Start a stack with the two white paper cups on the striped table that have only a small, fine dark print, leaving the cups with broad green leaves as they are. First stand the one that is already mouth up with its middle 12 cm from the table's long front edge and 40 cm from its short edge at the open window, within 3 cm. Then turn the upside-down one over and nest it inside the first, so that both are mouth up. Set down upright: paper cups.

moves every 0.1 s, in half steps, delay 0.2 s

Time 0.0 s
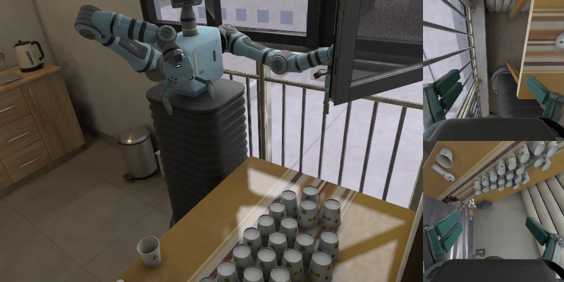C532 R475608479529574439595487529120e401548523 L606660561502600502439503421120e562621595

hold
R500500500500502498500
R502500494504506494500
R505500486507514486500
R508502473510526473500
R512506463516538463500
R511510453521548455500
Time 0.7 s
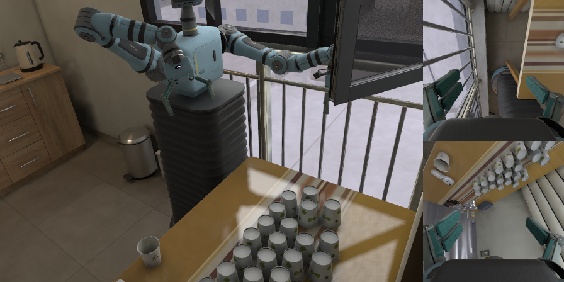C532 R476608477530574439595478520120e400549522 L606660561502600502439503421120e562621595

R508516443525558448500
R504524434530570440500
R497536428534580436500
R487550423536590436500
R475566419538600433500
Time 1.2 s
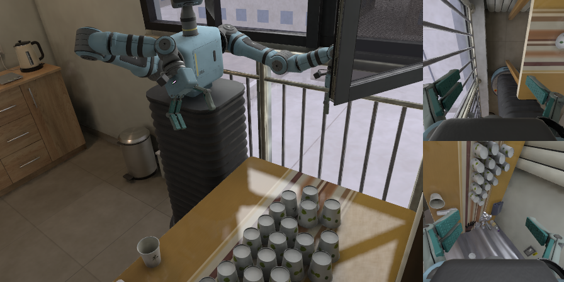C532 R479612461533574441569439462120e400561509 L606660561502600502439503421120e562621595

R463582422540608433500
R451598429538610439500
R440612436536616444500
R429622451535618450500
R422630469531616456500
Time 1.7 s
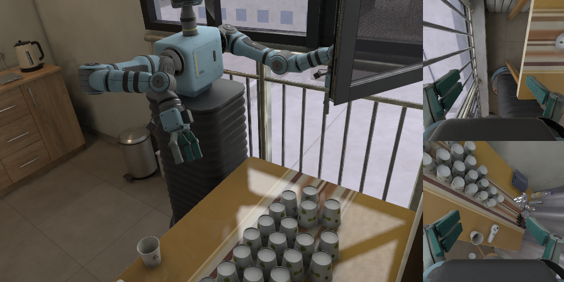C532 R470634438523579443465452420120e401584496 L606660561502600502439503421120e562621595

R417628485526610466500
R414628498522606472500
R415620512519598479500
R421604521515586487500
R431586524512572493500
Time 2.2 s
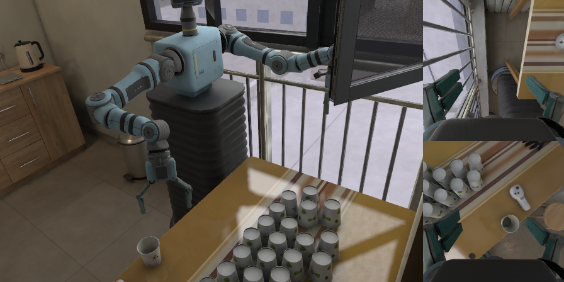C532 R447669431499589455401494491120e400608495 L606660561502600502439503421120e562621595

R446568526508558495500
R461548523504540498500
R475528516502524500500
R490510507
hold
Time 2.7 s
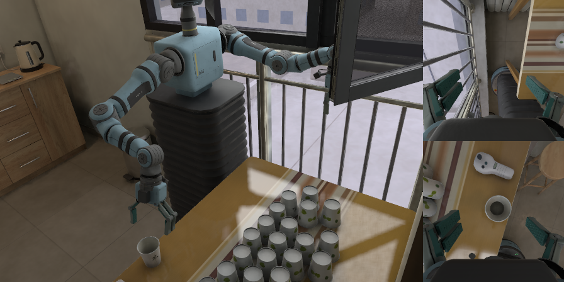C532 R432688437485593467409500542120e399619498 L606660561502600502439503421120e562621595

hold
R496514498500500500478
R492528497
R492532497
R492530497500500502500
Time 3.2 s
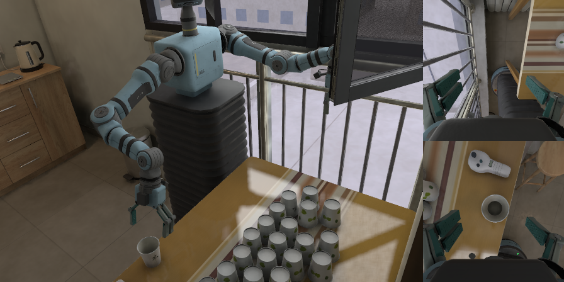C532 R430692437483593468411500546115e399622499 L606660561502600502439503421120e562621595

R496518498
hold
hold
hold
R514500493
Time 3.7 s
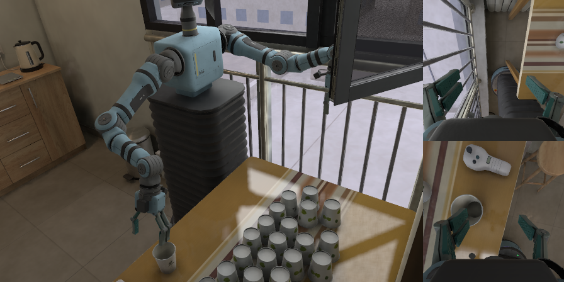C532 R429697437483593468411499546098e400629501 L606660561502600502439503421120e562621595

R529500482
R546500475498500498500
R558500472
R553500477
R537500484
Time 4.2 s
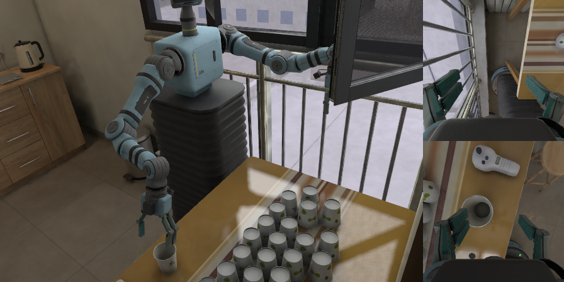C532 R436697433483593468411500546098e407636500 L606660561502600502439503421120e562621595

R519498491
hold
R500500500
hold
R500502500
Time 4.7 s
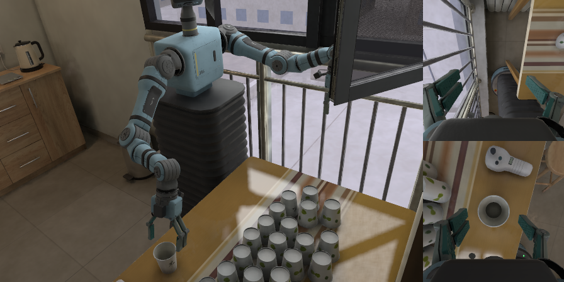C532 R443697430483593468411500546098e418642499 L606660561502600502439503421120e562621595

R498514496
R495526492
R493534490
R493534490
R498524494
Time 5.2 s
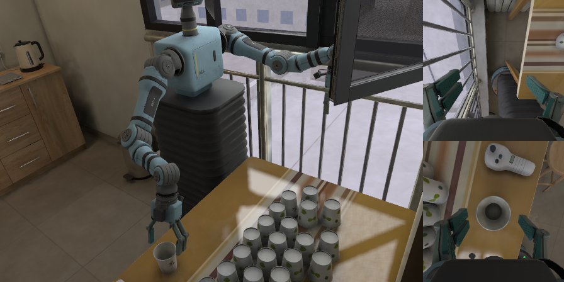C532 R442701429483593468411500546098e420643499 L606660561502600502439503421120e562621595

R498510496
R500502498
hold
hold
R500500500500500500468
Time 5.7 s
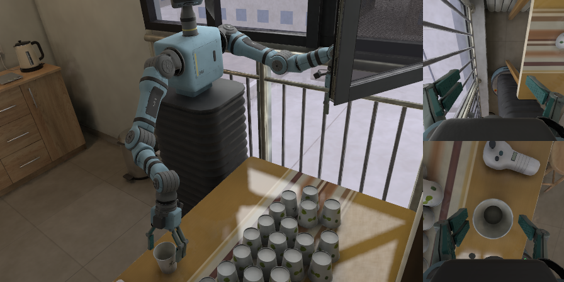C532 R441705427483593468411500546098e422645500 L606660561502600502439503421120e562621595

hold
hold
hold
hold
hold
R500496500500500500497
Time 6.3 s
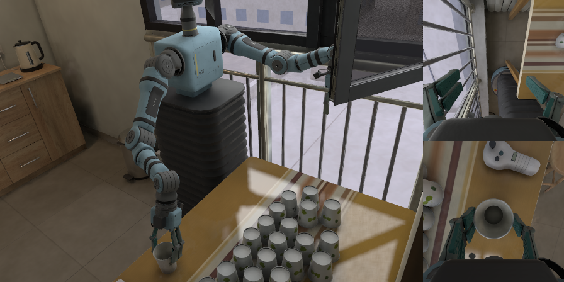C532 R441705427483593468411500546069e422645500 L606660561502600502439503421120e562621595

R500484500
R500466500
R498448500
R498438500
R498444500
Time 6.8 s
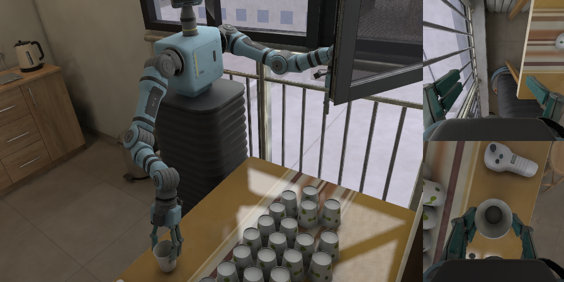C532 R441702427483593468411500546066e421644499 L606660561502600502439503421120e562621595

R500458500
R500478500
hold
hold
hold
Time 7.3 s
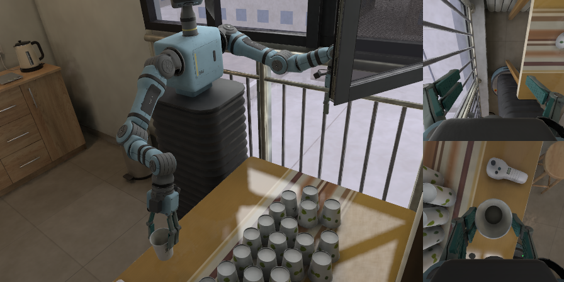C532 R441689427483593467411500546065e417638497 L606660561502600502439503421120e562621595

R511500513500492500500
R524498531500484500500
R537498548500474500500
R546500561500468500500
R552500567500464500500
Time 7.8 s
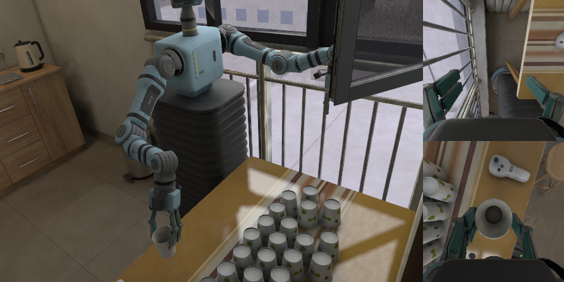C532 R444689430485593466409500541065e415639498 L606660561502600502439503421120e562621595

R559502570502462500500
R559504572504460500500
R559506570504460500500
R559504570502462498500
R559502570502462498500
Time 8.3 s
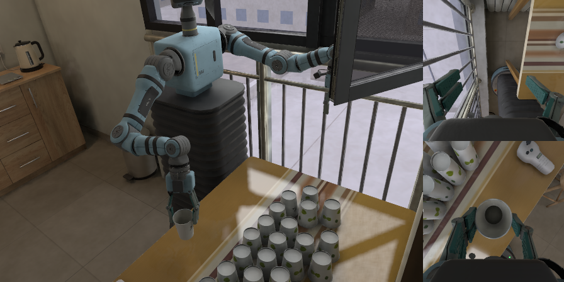C532 R458689448496592462400499508065e410642503 L606660561502600502439503421120e562621595

R559504570502460500500
R559506568502462500500
R558512566502464500500
R554522563502466500500
R537538544502476500500
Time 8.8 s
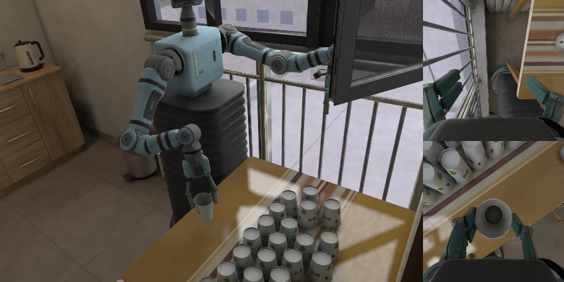C532 R475690467510592463404499472065e415653511 L606660561502600502439503421120e562621595

R518550523502488498500
R505554510
R498546502
R498528500
R500512500500500500530
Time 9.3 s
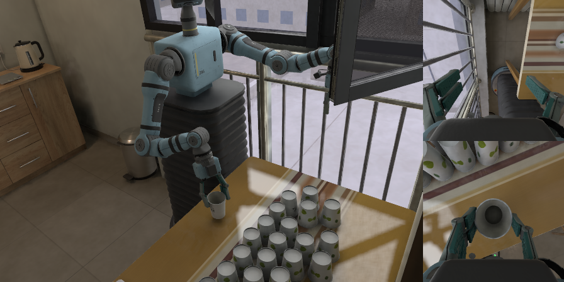C532 R483701477517593466411500455065e422664523 L606660561502600502439503421120e562621595

hold
R500500500
hold
hold
hold
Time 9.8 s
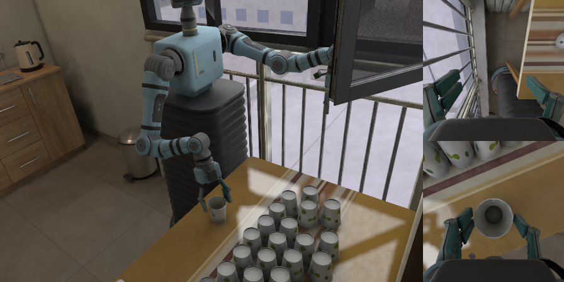C532 R484705477517593467411500454090e422665525 L606660561502600502439503421120e562621595

hold
hold
R498488502 L494506496494496502476
R496472506 L487514489488492507500
R495456510 L483524481485488509500
R499448512500496500482 L478530475479484513500
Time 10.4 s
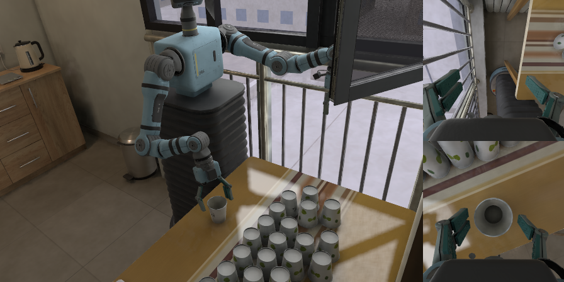C532 R483703477517593467411500454096e422665524 L605661560501600499440500420117e562622595

R519454511500488500500 L474530474475480516500
R542468505500478500500 L474528474475480518500
R554478500500474502500 L472528474475480520500
R558488496500472502500 L472526474477480520500
R558494494500472500500 L472524476479478521500
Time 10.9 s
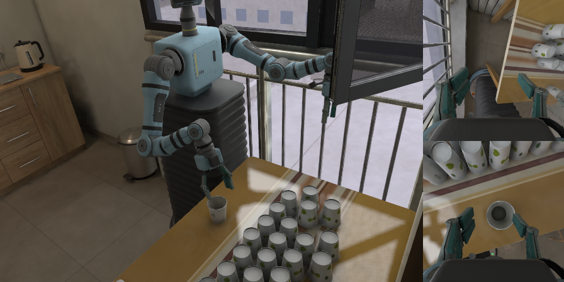C532 R489692479521592468417500444078e425664521 L598668553490597478456476413096e560631599

R556496494500474498500 L474522478479478523500
R558496496500472498500 L473520480479478523500
R558498496500472500500 L473518482479478523500
R556498496500472500500 L473516482482478525500
R556498496498474498500 L475512484484480525500
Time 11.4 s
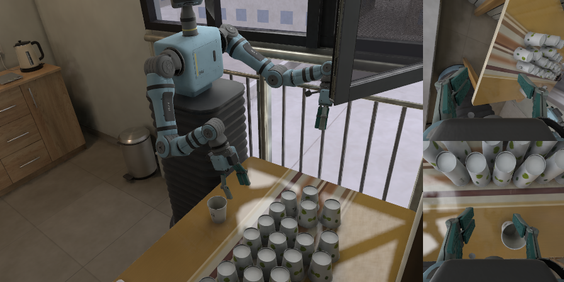C532 R505691478528593476435500424078e442666521 L590675546478588458481453414096e558640604

R556498496498474498500 L475512484484480525500
R556498496500474498500 L477510483484478527500
R556500494500472498500 L477508485486480527500
R558500494498472498500 L477508487486480527500
R558498496498474498500 L477508487486480529500
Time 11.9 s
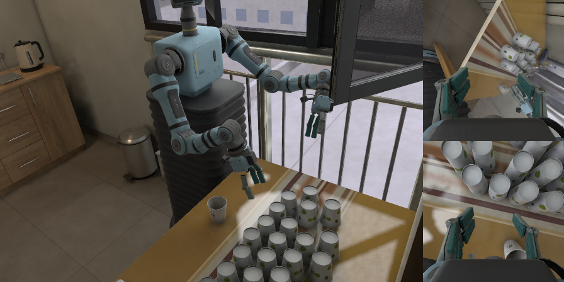C532 R521691478533593484456500410078e458663520 L583678541469574440511440421096e555648609

R556496496498474500500 L479506489488480531500
R556496496498472498500 L481504489488480531500
R554498496500474498500 L481504491488482529500
R548498495500476498500 L482504493490482527500
R540498495498480498500 L486502493490484525500
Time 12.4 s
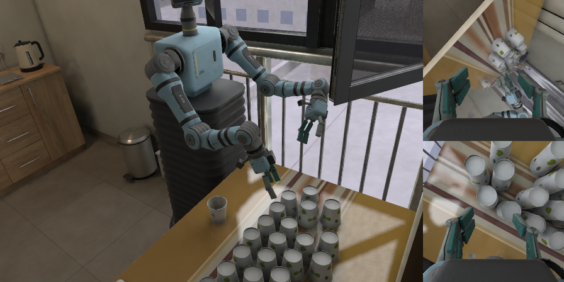C532 R537691477536593493482500402078e471656518 L577679538464557426542439432096e551654614

R532498496498486498500 L490502495491488521500
R522498497498492498500 L492502499495492514500
R510498497498496498500 L496500500499496508500
hold
hold
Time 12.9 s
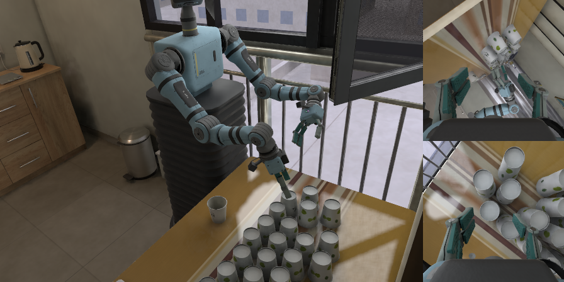C532 R546691477536593499497500400078e480648516 L574680536464545419560444442096e547658617

R500500500
R502502502
R505516508
R507532514500500502500
R507544514
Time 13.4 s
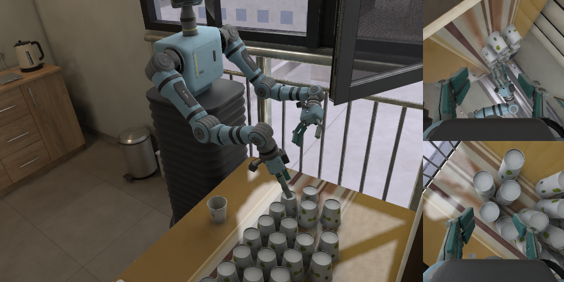C532 R547691477537593498497499400078e480648516 L574680536464545419560445442096e547658618

R507546510
R506544504
R504538500
R502524498
hold
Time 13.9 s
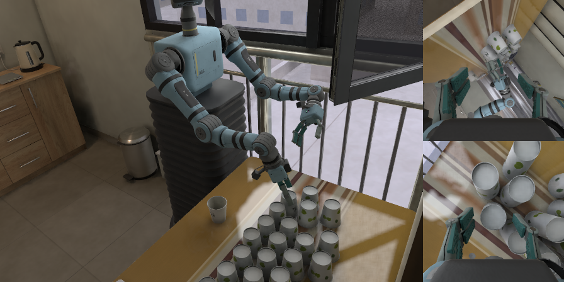C532 R549703479536593499497500400078e481649519 L574680536464545419560445442096e547658618

R498500500500502500500
hold
hold
R500498500500500500469
hold
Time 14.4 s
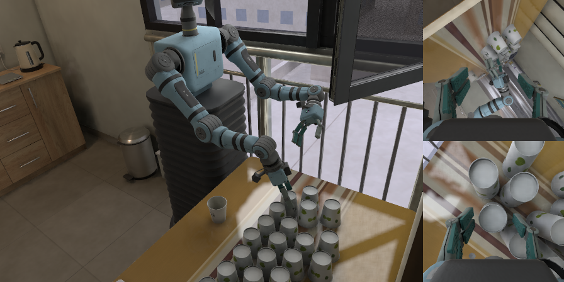C532 R549705479536593498496500400078e481649519 L574680536464545419560445442096e547658618

hold
R500500500
hold
hold
R500498500
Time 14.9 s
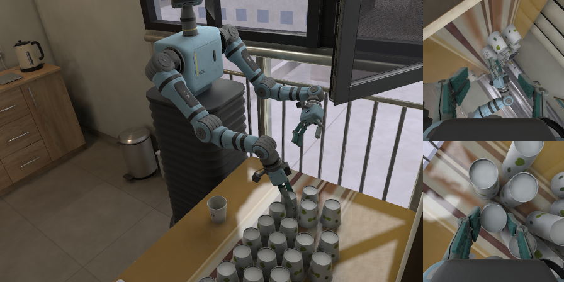C532 R549704479536593498496500400051e481649519 L574680536464545419560445442096e547658618

R500484502 L498500496498498506500
R498464504500500498500 L493502492495494512500
R498442504500502498500 L491502487493490520500
R498428506 L489502483494486526500
R507422516500504498500 L485502481492484529500
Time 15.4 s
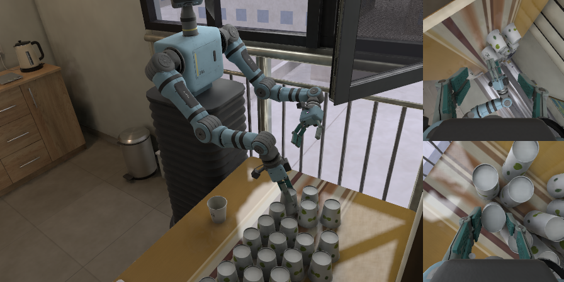C532 R549701480536593498496499400048e481650519 L574680535463542417564446444096e546659617

R520422529502506498500 L485502479492484531500
R537436548502508496500 L485504479492484531500
R548456559500510496500 L487502481492484531500
R552468565500510496500 L487502481490484533500
R548474561502510494500 L489502479490484531500
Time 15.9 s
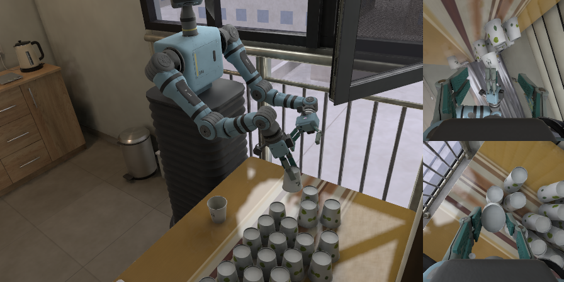C532 R554680487539592495490499401048e485649522 L570680529466524409585465460096e542661617

R535480548502508496500 L487502479492484531500
R524486534500504496500 L484502477492482531500
R511492517500502498500 L487504479492484529500
L487504481494486526500
R500500500 L489502485495488522500
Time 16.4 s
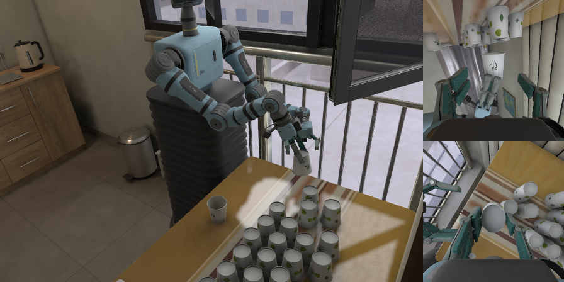C532 R564675500542590492482499402048e493647535 L567681523476507403596490475096e535664615

L493502488495492514500
L498500496496496506500
hold
hold
hold
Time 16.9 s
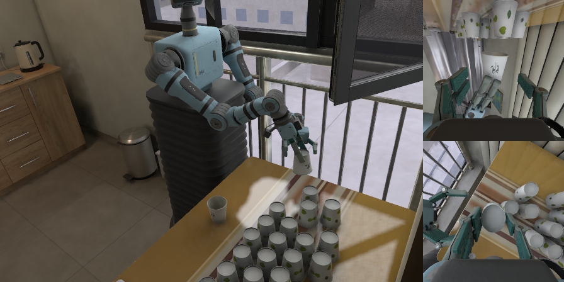C532 R564675500542590492482500402048e494647535 L565681520483500401598504483096e531666614

L497500482502500500490
L494500462
L493500446502500502500
L490500437
L490500441502500502500
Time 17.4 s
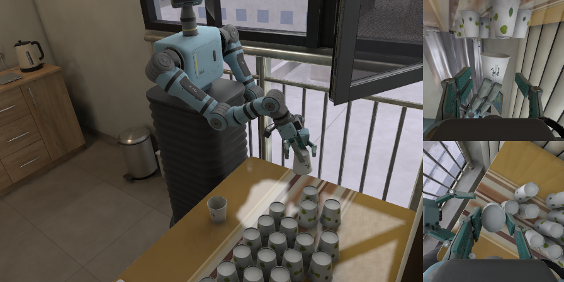C532 R564674501542590492482499402048e494647535 L564681515483500401598504483086e531664610

L493500454
L496500470
L499500486504500500500
hold
hold
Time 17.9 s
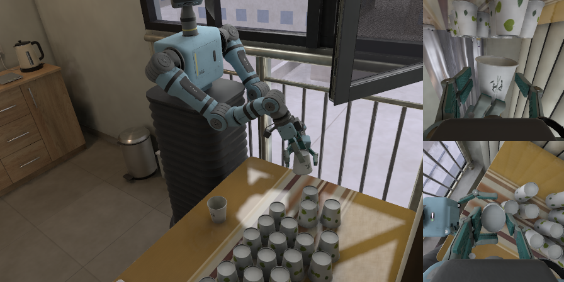C532 R564675500542590492482499402048e494647535 L562681502483500402598506483086e536655599

L500502500
L500502500500500500467
hold
hold
hold
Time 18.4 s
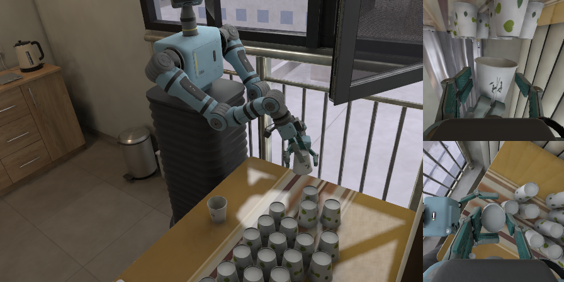C532 R564675501542590492482500402048e494647535 L563681502483502402598506483086e537654598

hold
hold
hold
hold
R500500500500500500540 L498498500500500500495
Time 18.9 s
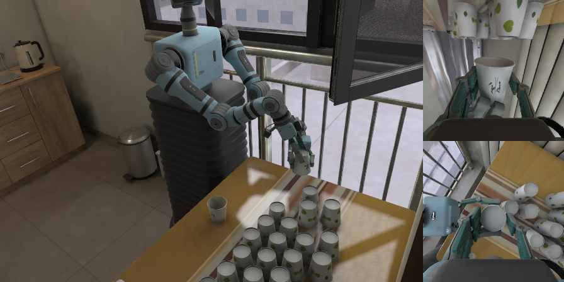C532 R564674500542590492482499402050e494647535 L563681502483502402598506483057e537654598

R500500500500500500540
R500500500500500500540
hold
hold
hold
L500500500
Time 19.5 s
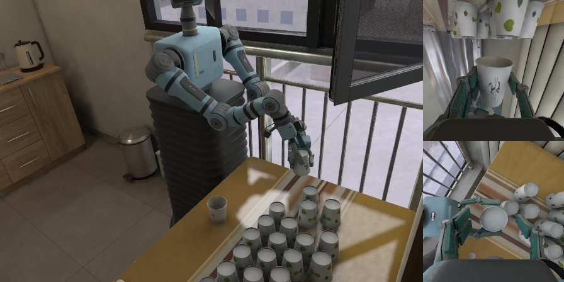C532 R564675500542590492482499402089e494647535 L562681502483502402598506483054e536655598

hold
R496494502500500496500 L500500500
R486482503499500492500
R476470506499500488500
R468458506499500482500
R468458506499500482500 L500498500497500486500
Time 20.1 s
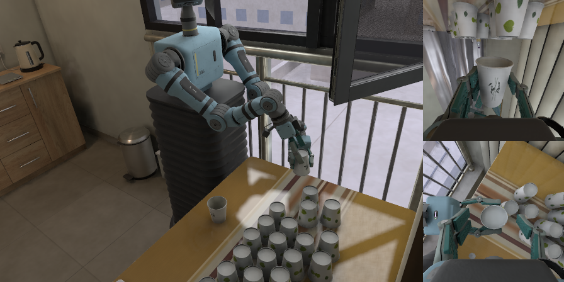C532 R562673501545589492482500402092e492649535 L563681502483502402598506483053e537654598

R476468506499500486500 L500500500493502460500
R486480503499500492500 L500500500490502435500
L502500500486500411500
L500500500486500401500
L500500500485500397500
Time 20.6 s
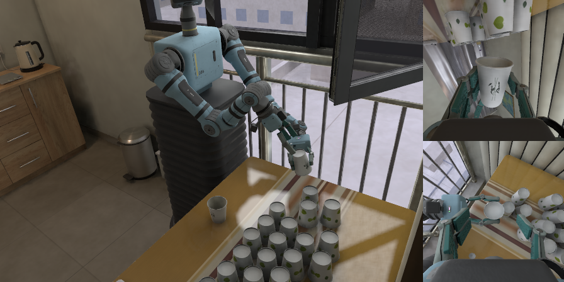C532 R556663502557582490482500402092e487654536 L562681502482502402596478482053e537654598

L500500500483502397500
L498500502483502397500
L500498500483502397500
L500498500483502395500
L500500500485500399500
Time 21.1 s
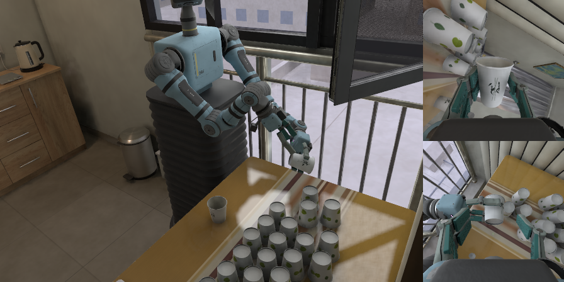C532 R556663502557582490482501402092e487654536 L561683502485504401535407491053e537654598

L500500500483500397500
L500500500483502399500
L500500500485502399500
L500500500485500397500
L500500500483500397500
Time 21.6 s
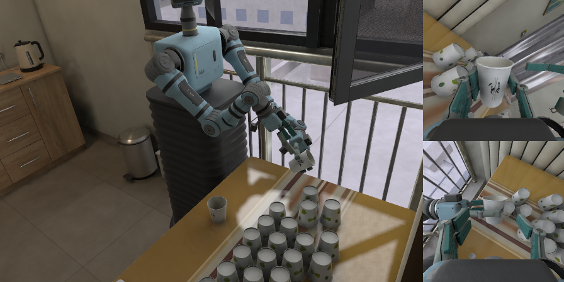C532 R556663502557582490482501402092e487654536 L563685502488503401442419505053e537654598

L498500500486502407500
L500500500489502421500
L500500500493500448500
L500500500496500476500
hold
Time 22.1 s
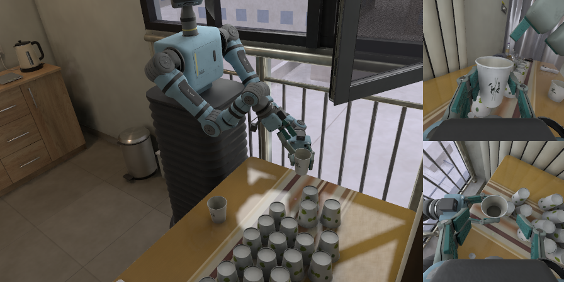C532 R556663502557582490482501402092e487654536 L564685502488501401401489511053e536655598

hold
hold
R506510500
R514520497502500500500
R520532495
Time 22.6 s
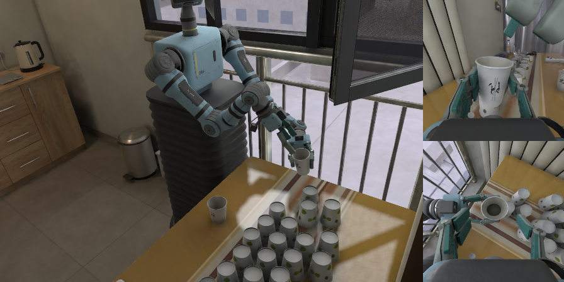C532 R556663502557582490482501402092e487654536 L565684502488501401401507512053e536655598

R522538495
R520534495500498500500
R516528495
R512518495
R506508498
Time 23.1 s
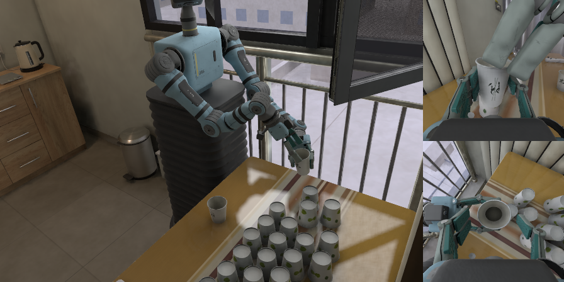C532 R561672501556582492483502402092e487654536 L565684502489501401401506511053e536655598

R502504500
hold
hold
R500498500500500500472
hold
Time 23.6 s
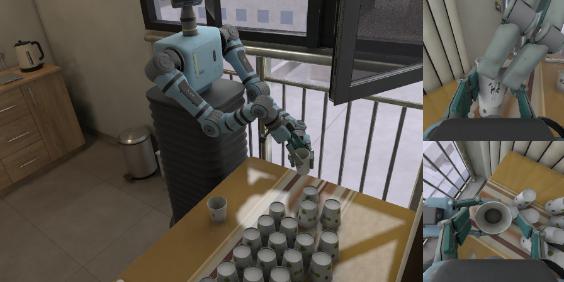C532 R563674500556582492483502401092e487654536 L565684502488501401401506512053e536655598

hold
hold
hold
hold
hold
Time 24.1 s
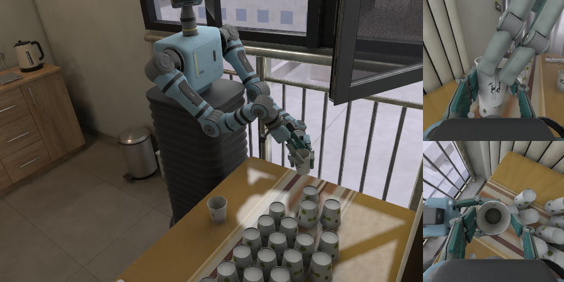C532 R563674500556582492483502402068e487654536 L565685502489501401401506511055e536655598

hold
L500500500500500500540
hold
hold
hold
hold
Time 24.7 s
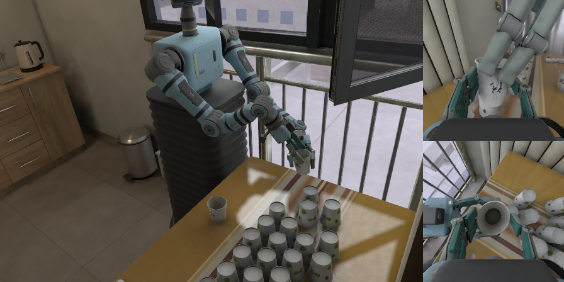C532 R563674500556582492483502401066e487654536 L565684502489501401401506511067e536655598

hold
hold
hold
R497500490 L501500508
R496500474 L501498520
R481500455500506500500 L504498538
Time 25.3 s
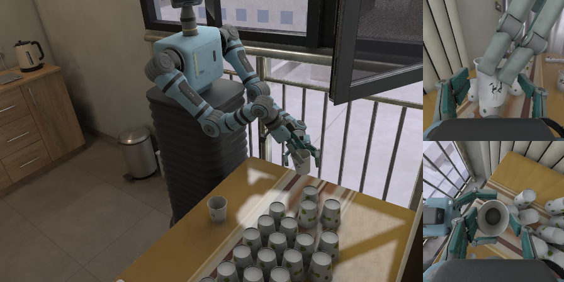C532 R563674500556582492483502401064e487654536 L565685502489501401401506511095e536655598

R454502443502512502500 L508500558
R430504446502520502500 L509500570
R413506464500530502500 L509496572
R403506480500534504500 L506494560
R397506487502536506500 L505498546
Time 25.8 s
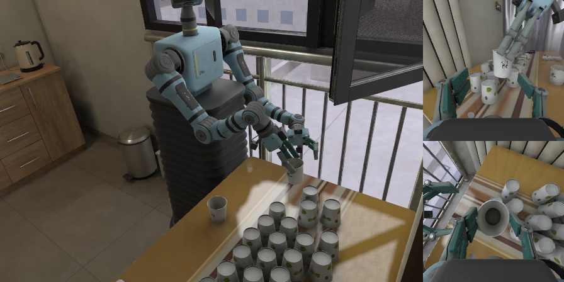C532 R551674487554583486472503404064e480656527 L567685515489502401401506511095e531664609

R397508487502538506500 L504500528
R401512486502536506500 L501500510
R397512485504536506500
R397510485504536506500
R399508485502536506500
